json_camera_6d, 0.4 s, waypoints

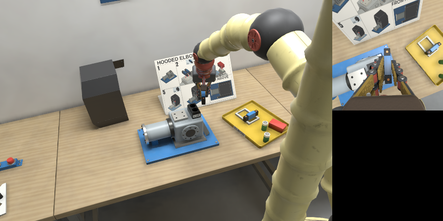R 168 -77 1217, 10 48 87, 99 -2 -11, 17. Base. Camera 969, -9 -76 -64
{"arm": {"position": [0.168, -0.077, 1.217], "rotation": [0.038, -0.876, 0.480, 0.994, -0.016, -0.108], "gripper": 0.017}, "base": [0.000, 0.000, 0.000]}

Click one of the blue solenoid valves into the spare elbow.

{"arm": {"position": [0.091, -0.058, 1.193], "rotation": [-0.208, -0.884, 0.418, 0.978, -0.185, 0.096], "gripper": 0.009}, "base": [0.000, 0.000, 0.000]}
